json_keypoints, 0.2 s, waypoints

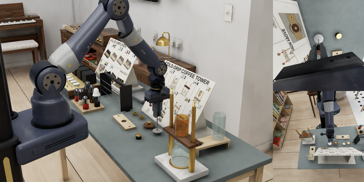R 524 -114 103, 1 0 -100, -99 17 -1, 13. Base. Camera -497 -1098 762, 63 69 -36, 73 -68 -2
{"arm": {"points": [523.3, -114.1, 223.0, 540.1, -116.6, 103.1, 507.9, -111.1, 102.9]}, "base": [0.0, 0.0, 0.000]}

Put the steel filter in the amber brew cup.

{"arm": {"points": [524.1, -115.5, 251.3, 538.7, -118.3, 131.3, 509.7, -113.2, 131.3]}, "base": [0.3, -0.5, 0.000]}
